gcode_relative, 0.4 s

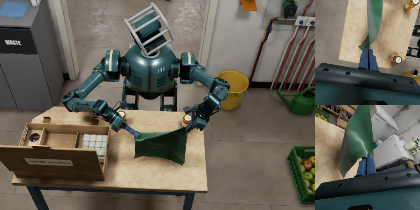R 558 -49 233, 40 82 -41, 69 3 73, 2. L 548 191 277, 0 -40 -92, -100 1 0, 2. Base. Camera 1552 27 1586, -66 1 -75, -2 100 3

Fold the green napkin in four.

T1 G91 G1 X1.4 Y1.7 Z-12.9 A1.9 B13.2 C-4.7 S0.0
T2 G91 G1 X0.5 Y1.0 Z-9.2 A0.4 B0.1 C0.0 S0.0
